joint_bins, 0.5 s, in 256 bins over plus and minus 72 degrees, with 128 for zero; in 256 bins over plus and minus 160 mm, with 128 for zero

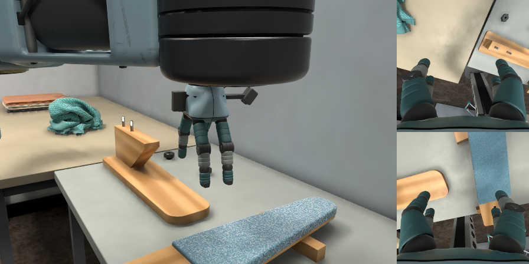R joints 91 89 -89 134 -88 91 -11, 340 -313 928, 0 1 -100, -56 -83 -1, 112, tips 19 -66 130, 19 65 131, -19 65 131, -19 -66 131. L joints 100 44 -72 85 -84 115 -47, 502 242 1097, 0 0 -100, 0 -100 0, 112, tips 19 66 131, 19 -66 131, -19 -66 131, -19 66 131. Torso joints 652. Base. Camera -70 -618 1115, 77 59 -25, 61 -79 1

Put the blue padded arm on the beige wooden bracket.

120 147 124 126 121 119 89 254 128 128 128 128 128 128 128 128 128 128 128 128 128 128 128 128 128 128 128 255 128 128 128 128 128 128 128 128 128 128 128 128 128 128 128 128
